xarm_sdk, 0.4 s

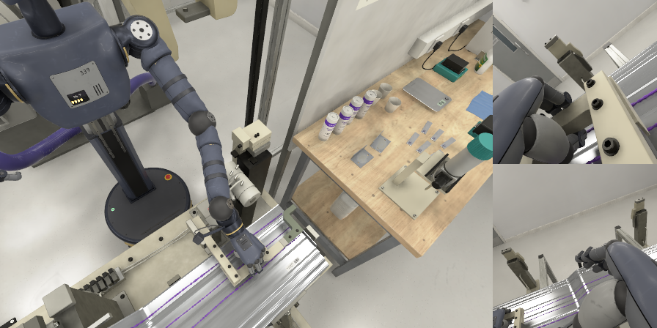R 496 -229 815, 46 64 -61, 83 -55 5, 96, tips 15 -12 123, 21 106 124, 4 106 125, -13 107 122, -28 104 102. L 800 126 389, 38 2 -92, -92 0 -38, 0, tips 17 -41 121, 23 -57 125, 5 -49 122, -11 -44 57, -23 -42 51. Camera 888 -40 1271, -38 38 -84, 62 78 7
right.set_servo_cartesian([495.6, -229.4, 814.6, 175.6, -52.0, 60.1])
right.set_gripper_position(850)
right.move_thumb(14.9, -12.0, 123.1)
right.move_index(21.1, 105.6, 124.2)
right.move_middle(3.9, 106.2, 125.3)
right.move_ring(-12.5, 106.7, 121.6)
right.move_little(-28.2, 104.3, 102.2)
left.set_servo_cartesian([799.6, 126.3, 389.4, -157.6, 1.2, -89.4])
left.set_gripper_position(0)
left.move_thumb(17.0, -40.8, 120.8)
left.move_index(23.2, -56.5, 124.8)
left.move_middle(4.8, -49.2, 122.1)
left.move_ring(-10.9, -44.1, 56.9)
left.move_little(-22.5, -42.2, 50.7)

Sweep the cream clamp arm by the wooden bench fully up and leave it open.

right.set_servo_cartesian([504.9, -227.6, 814.0, 176.1, -51.8, 59.7])
left.set_servo_cartesian([793.7, 124.2, 458.2, -139.6, 0.0, -89.7])
left.move_thumb(20.9, -73.6, 103.0)
left.move_index(19.5, -35.1, 115.0)
left.move_middle(4.4, -35.6, 113.4)
left.move_ring(-10.7, -43.5, 55.5)
left.move_little(-22.1, -42.2, 50.7)
